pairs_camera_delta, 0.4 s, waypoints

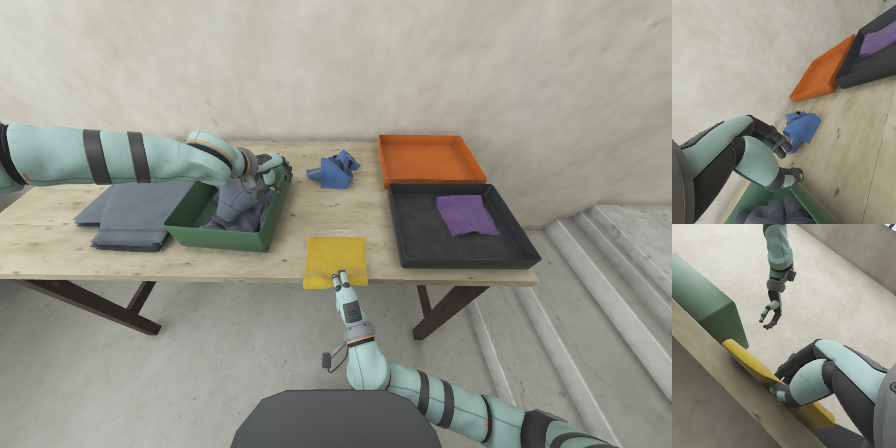R 3 135 542, -21 -34 92, -12 -92 -37, 1, tips 13 32 103, 18 46 105, 3 46 104. L -133 -102 560, 13 45 89, -48 81 -34, 25, tips 13 -21 104, 18 -58 106, 4 -58 105. Base. Head 0 40. Camera 1318, 0 -64 -77

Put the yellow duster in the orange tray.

R: position x=+1 y=-5 z=-2 rotation rx=-1.6 ry=+0.0 rz=+0.0 grip=-1 thumb thumb_x=+0 thumb_y=+7 thumb_z=-2 index index_x=-1 index_y=-6 index_z=-2 middle middle_x=+0 middle_y=-2 middle_z=-1 | L: position x=+0 y=+0 z=+0 thumb thumb_x=+0 thumb_y=+0 thumb_z=+0 index index_x=+0 index_y=+0 index_z=+0 middle middle_x=+0 middle_y=+0 middle_z=+0
